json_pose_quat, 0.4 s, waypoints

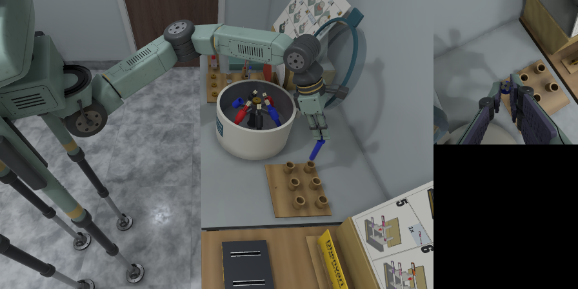R 852 -283 195, 31 -37 -88, -76 -65 0, 12. Base. Camera 373 -624 732, 25 59 -77, 92 -38 1
{"arm": {"position": [0.852, -0.283, 0.195], "rotation": [0.105, 0.879, -0.406, 0.227], "gripper": 0.012}, "base": [0.000, 0.000, 0.000]}

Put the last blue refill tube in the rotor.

{"arm": {"position": [0.843, -0.249, 0.301], "rotation": [0.068, 0.899, -0.408, 0.148], "gripper": 0.008}}
